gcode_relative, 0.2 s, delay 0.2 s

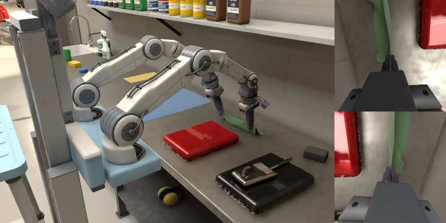R 900 -125 929, 24 9 -97, 97 1 24, 2. L 898 69 929, 23 -19 -95, -97 0 -24, 3. Camera -22 -982 1550, 46 79 -40, 85 -52 -5

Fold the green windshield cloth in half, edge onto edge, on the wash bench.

T1 G91 G1 X-4.8 Y0.2 Z-3.3 A0.0 B0.0 C0.0 S0.0
T2 G91 G1 X-4.2 Y0.0 Z-3.8 A0.1 B0.2 C0.1 S2.6
